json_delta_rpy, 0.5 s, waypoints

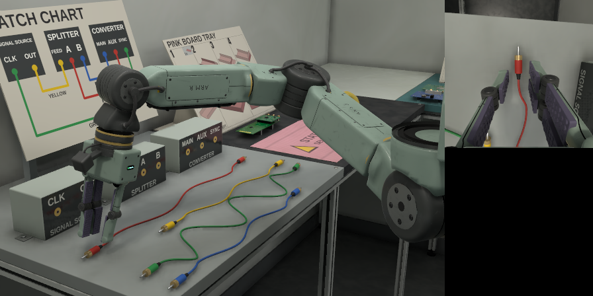R 752 84 44, 14 18 -97, 98 -16 11, 27. Camera 233 886 489, 33 -89 -31, -94 -35 0

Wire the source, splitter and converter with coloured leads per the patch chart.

{"arm": {"position": {"x": 5.0, "y": 6.7, "z": -23.3}, "rotation": {"roll": -10.2, "pitch": 8.3, "yaw": -0.6}}}
